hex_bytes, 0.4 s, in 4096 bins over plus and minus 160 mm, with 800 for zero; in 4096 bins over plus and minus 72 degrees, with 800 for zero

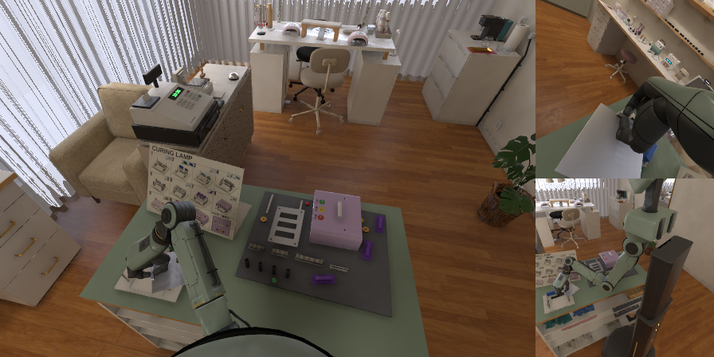R -354 780 346, -4 100 -2, -95 -5 -31, 0, tips 23 45 129, 25 67 131, 8 54 76, -14 52 67. Base. Camera 920, 0 72 70, 100 0 0

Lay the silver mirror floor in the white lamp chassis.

7779B68847E98324E6FF2800800800800800800800800800800800800800800800
